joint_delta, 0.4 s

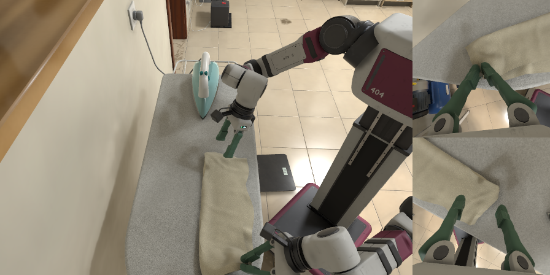R joints 18 46 117 -138 107 51, 425 -297 962, 36 -8 -93, -46 -88 -10, 63. L joints 50 3 49 -142 62 -44, 633 -16 947, 46 -54 -70, -76 -65 0, 2. Torso joints 790. Camera 858 88 1642, -45 -49 -75, -74 68 0

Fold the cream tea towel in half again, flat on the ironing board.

R462519529487502550500 L500500500499500501498
